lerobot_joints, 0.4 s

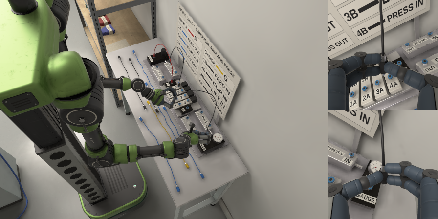R joints 17 -10 96 47 -65 6, 572 -253 949, 92 0 -39, 23 -82 53, 3, tips 0 -9 127, 12 11 131, -12 12 131. L joints -21 -13 95 47 -36 23, 536 27 948, 94 -15 -31, -28 -86 -43, 4, tips 0 10 127, 12 -11 131, -12 -11 131. Torso joints 767. Base. Camera 118 -696 2105, 23 49 -84, 91 -42 0
{"right_j1.pos": 16.6, "right_j2.pos": -9.5, "right_j3.pos": 96.2, "right_j4.pos": 47.2, "right_j5.pos": -65.1, "right_j6.pos": 6.1, "right_grip.pos": 2, "right_thumb_x.pos": 0.0, "right_thumb_y.pos": -8.8, "right_thumb_z.pos": 126.6, "right_index_x.pos": 11.5, "right_index_y.pos": 10.6, "right_index_z.pos": 130.8, "right_middle_x.pos": -11.5, "right_middle_y.pos": 11.7, "right_middle_z.pos": 131.2, "left_j1.pos": -20.6, "left_j2.pos": -13.4, "left_j3.pos": 95.1, "left_j4.pos": 47.3, "left_j5.pos": -36.2, "left_j6.pos": 23.1, "left_grip.pos": 3, "left_thumb_x.pos": 0.0, "left_thumb_y.pos": 9.7, "left_thumb_z.pos": 126.8, "left_index_x.pos": 11.5, "left_index_y.pos": -11.5, "left_index_z.pos": 130.9, "left_middle_x.pos": -11.5, "left_middle_y.pos": -11.0, "left_middle_z.pos": 130.8, "t1.pos": 766.7, "forward.pos": 0.0, "left.pos": 0.0, "turn_left.pos": 0.0}

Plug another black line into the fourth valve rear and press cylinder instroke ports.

{"right_j1.pos": -1.4, "right_j2.pos": -3.9, "right_j3.pos": 81.8, "right_j4.pos": 78.5, "right_j5.pos": -29.5, "right_j6.pos": -0.3, "right_grip.pos": 0, "right_thumb_x.pos": 0.0, "right_thumb_y.pos": 5.2, "right_thumb_z.pos": 116.6, "right_index_x.pos": 11.5, "right_index_y.pos": -3.4, "right_index_z.pos": 121.8, "right_middle_x.pos": -11.5, "right_middle_y.pos": -3.3, "right_middle_z.pos": 121.2, "left_j1.pos": -18.8, "left_j2.pos": -4.3, "left_j3.pos": 80.1, "left_j4.pos": 90.1, "left_j5.pos": -23.9, "left_j6.pos": -9.9, "left_grip.pos": 0, "left_thumb_x.pos": 0.0, "left_thumb_y.pos": -3.3, "left_thumb_z.pos": 119.8, "left_index_x.pos": 11.5, "left_index_y.pos": 3.6, "left_index_z.pos": 120.9, "left_middle_x.pos": -11.5, "left_middle_y.pos": 5.0, "left_middle_z.pos": 118.8, "t1.pos": 766.7, "forward.pos": 0.0, "left.pos": 0.0, "turn_left.pos": 0.0}
